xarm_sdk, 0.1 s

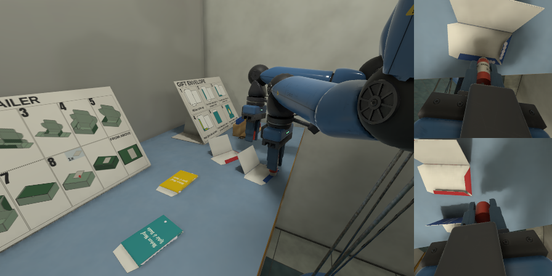R 468 -134 67, 0 10 -99, 2 -99 -10, 26. L 330 -40 43, 1 -5 -100, 2 -100 5, 24. Base. Camera 126 468 321, 65 -68 -35, -73 -69 -2
right.set_servo_cartesian([468.2, -134.1, 66.8, -174.2, 0.0, 1.3])
right.set_gripper_position(236)
left.set_servo_cartesian([330.0, -40.0, 42.7, 177.3, -0.7, 1.0])
left.set_gripper_position(219)
base.move(0.0, 0.0, 0.0)

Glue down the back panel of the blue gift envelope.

right.set_servo_cartesian([466.5, -123.1, 64.8, -174.1, -0.1, 1.3])
right.set_gripper_position(0)
left.set_servo_cartesian([328.9, -25.2, 36.5, 177.9, -0.3, 1.1])
left.set_gripper_position(0)
base.move(0.0, 0.1, 0.0)
